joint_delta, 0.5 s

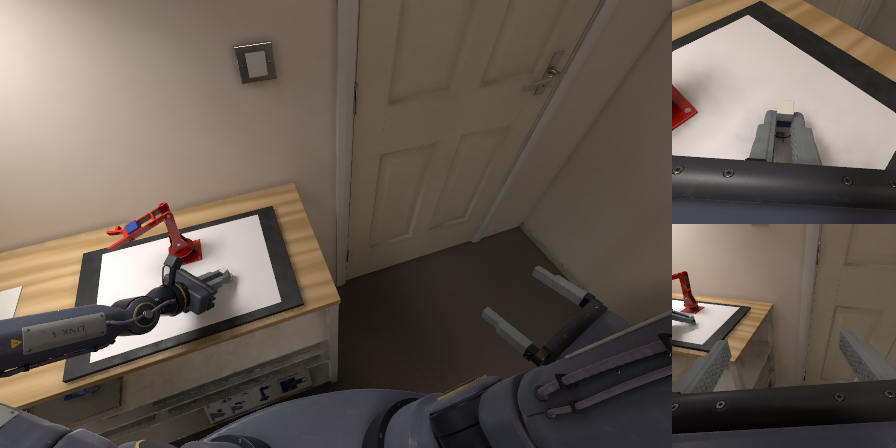R joints 77 -3 -22 140 57 93 13, 231 -336 274, 90 39 -19, 41 -91 9, 110. L joints 56 54 37 119 131 12 -36, 493 194 42, 62 -53 -57, -65 -76 0, 14. Torso joints 530. Base. Camera 47 -13 739, 62 -11 -77, -17 -98 0

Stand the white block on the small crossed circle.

L498503497498499504499522
